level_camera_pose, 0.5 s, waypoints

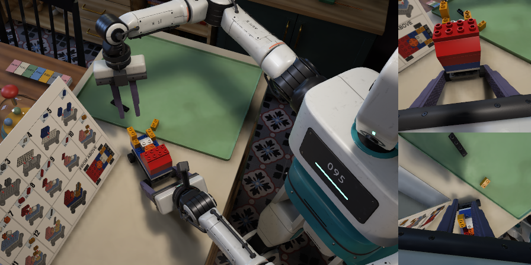R -139 987 777, 11 98 -19, 98 -8 16, 32. L -48 1091 627, -39 64 66, 86 0 51, 89. Base. Camera 1110, 4 81 59, 100 -5 0
R465747444511598481598492516032 L488773407461564566586500551089 B500500500

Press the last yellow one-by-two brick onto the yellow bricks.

R475758451503600496598496482032 L488773407461564566586500551080
